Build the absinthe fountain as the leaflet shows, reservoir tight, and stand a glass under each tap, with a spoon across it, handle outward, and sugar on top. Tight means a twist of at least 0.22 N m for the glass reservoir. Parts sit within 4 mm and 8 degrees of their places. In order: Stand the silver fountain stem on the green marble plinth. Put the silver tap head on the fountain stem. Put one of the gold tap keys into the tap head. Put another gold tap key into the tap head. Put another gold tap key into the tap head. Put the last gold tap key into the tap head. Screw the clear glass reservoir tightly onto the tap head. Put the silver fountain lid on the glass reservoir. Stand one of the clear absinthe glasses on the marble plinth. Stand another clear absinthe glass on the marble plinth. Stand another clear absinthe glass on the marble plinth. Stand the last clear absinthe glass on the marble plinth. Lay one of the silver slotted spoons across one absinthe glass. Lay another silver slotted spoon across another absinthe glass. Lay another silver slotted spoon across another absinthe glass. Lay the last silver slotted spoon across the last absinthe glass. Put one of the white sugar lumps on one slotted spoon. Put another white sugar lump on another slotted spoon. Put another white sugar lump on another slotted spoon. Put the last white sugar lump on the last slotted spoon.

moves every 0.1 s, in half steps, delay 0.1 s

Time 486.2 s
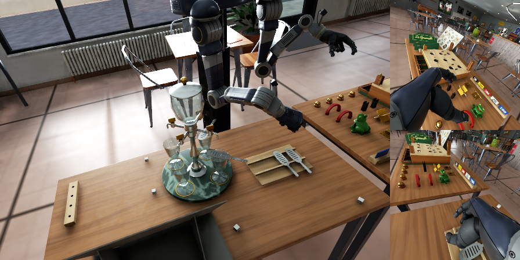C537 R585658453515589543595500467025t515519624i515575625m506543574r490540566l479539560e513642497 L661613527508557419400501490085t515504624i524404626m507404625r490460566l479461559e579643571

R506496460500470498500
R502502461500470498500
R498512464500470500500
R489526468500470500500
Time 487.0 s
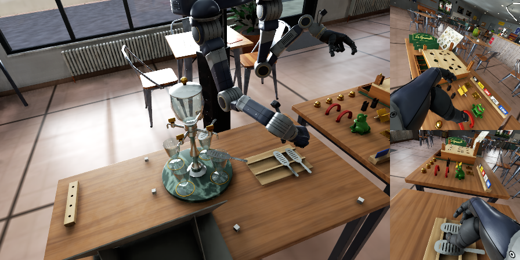C537 R581668437493589545599500516025t515519624i515575625m506543574r490540566l479539560e524632474 L661613527508557419400501490085t515504624i524404626m507404625r490460566l479461559e579643571

R467556480498474500500
R477540487500480498500
R486524491500488498500
R493510497
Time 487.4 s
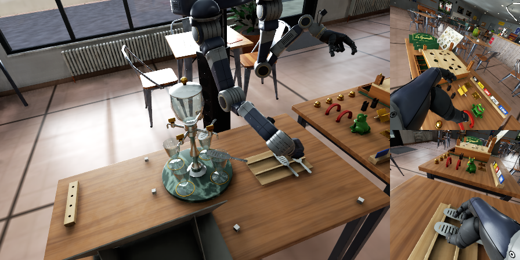C537 R575678433486589544594499533025t515519624i515575625m506543574r490540566l479539560e524628466 L661613527508557419400501490085t515504624i524404626m507404625r490460566l479461559e579643571

hold
R498498502498500500500
hold
hold
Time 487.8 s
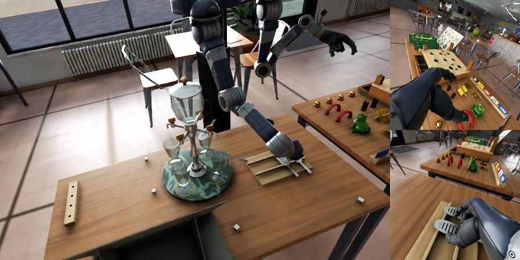C537 R574679432485589543594499534025t515519624i515575625m506543574r490540566l479539560e524627465 L661613527508557419400501490085t515504624i524404626m507404625r490460566l479461559e579643571

hold
hold
R500498502
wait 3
R498506502
R498514502
R498516500
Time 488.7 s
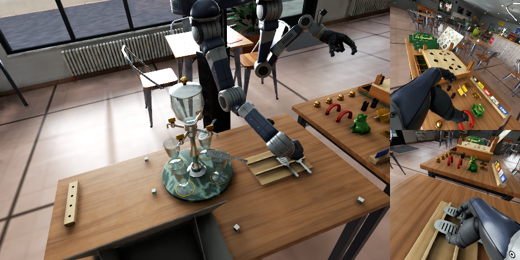C537 R575680433485589543594499534025t515519624i515575625m506543574r490540566l479539560e524627466 L661613527508557419400501490085t515504624i524404626m507404625r490460566l479461559e579643571

R498514498
R498514498
R498516500
R498516502
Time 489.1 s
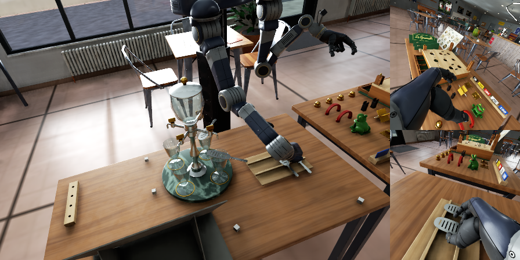C537 R575683432485589543594499534025t515519624i515575625m506543574r490540566l479539560e524626465 L661613527508557419400501490085t515504624i524404626m507404625r490460566l479461559e579643571

R498514502
R498508500
hold
hold
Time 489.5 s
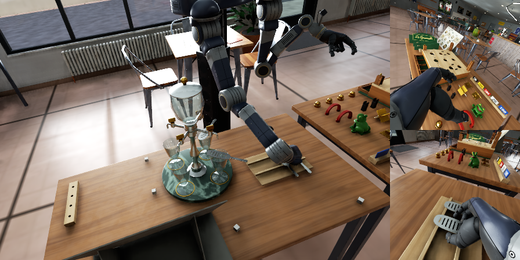C537 R574686432485589543594499534025t515519624i515575625m506543574r490540566l479539560e524626464 L661613527508557419400501490085t515504624i524404626m507404625r490460566l479461559e579643571

hold
Rt500505500i499496500
hold
Rt500505500i500495500
Rt500504500i500495500
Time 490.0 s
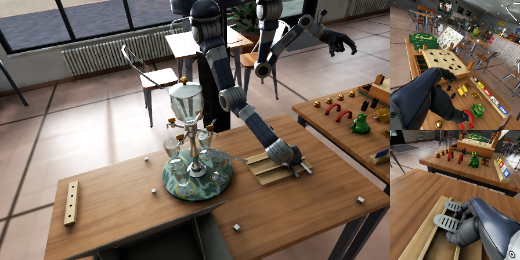C537 R574686432485589543594499534021t515522624i515572625m506543574r490540566l479539560e524626464 L661613527508557419400501490085t515504624i524404626m507404625r490460566l479461559e579643571

Rt500499500i500499500
Rt501505499i501494499m500500499r500500499l500500499
Rt501511498i502489498m500500497r500500497l500500497
Rt501515497i502486497l501500497
Rm500500497r500500497
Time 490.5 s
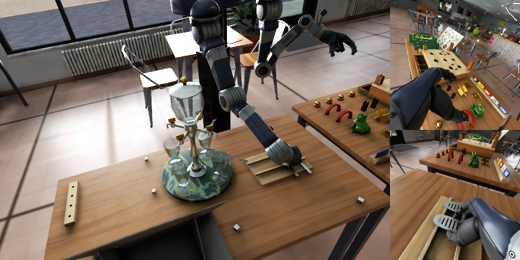C537 R574686432485589543594499534018t515523624i516570625m506543572r490540564l479539558e524626464 L661613527508557419400501490085t515504624i524404626m507404625r490460566l479461559e579643571

Rt501515496i501485496m500500497r500500497l501501497
Rt501515497m500500497
Rm500500497r500500497
Rt501514497m500500497r500500497l500500498
hold
